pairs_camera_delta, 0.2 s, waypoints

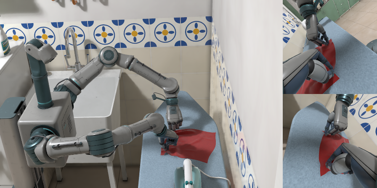R 116 256 1932, 0 90 44, 71 -31 63, 0, tips 18 48 121, 16 59 122, 6 37 83, -8 28 66, -17 30 57. L 147 184 2054, 6 82 57, -6 -56 82, 0, tips 15 -42 121, 17 -56 121, 7 -32 70, -8 -29 64, -17 -31 57. Camera 2081, -6 -87 -49

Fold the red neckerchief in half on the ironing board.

R: position x=-1 y=-7 z=-4 rotation rx=+0.1 ry=+0.4 rz=+0.1 thumb thumb_x=-2 thumb_y=+4 thumb_z=-1 index index_x=+0 index_y=-1 index_z=+0 middle middle_x=+0 middle_y=-2 middle_z=+0 ring ring_x=+0 ring_y=+1 ring_z=+5 little little_x=+0 little_y=+1 little_z=+7 | L: position x=-1 y=-10 z=-6 rotation rx=+0.0 ry=+0.0 rz=+0.0 thumb thumb_x=+1 thumb_y=-8 thumb_z=-3 index index_x=+1 index_y=+8 index_z=-3 middle middle_x=+0 middle_y=+0 middle_z=+0 ring ring_x=+0 ring_y=+0 ring_z=-1 little little_x=+1 little_y=+0 little_z=+1
